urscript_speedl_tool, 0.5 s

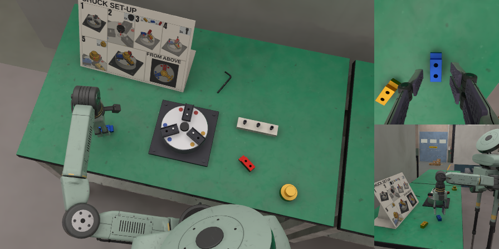R -287 1347 486, 0 100 -1, 19 -1 -98, 48. Base. Camera 2256, 1 94 34, 100 -1 0

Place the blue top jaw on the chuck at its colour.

speedl(in_tool([-0.003, -0.002, 0.044, 0.02, 0.00, 0.01]), a=5)
rq_move(153)
set_base([0.000, 0.000, 0.000])
